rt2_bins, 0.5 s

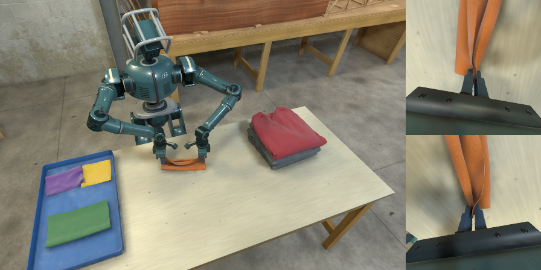R 394 -53 837, 5 -1 -100, 95 -29 5, 8. L 460 164 836, 5 -1 -100, -95 29 -5, 6. Base. Camera 1325 -137 1938, -67 24 -70, 33 94 0

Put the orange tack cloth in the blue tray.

0 135 126 155 128 128 128 244 136 127 156 128 130 128 241 128 128 128
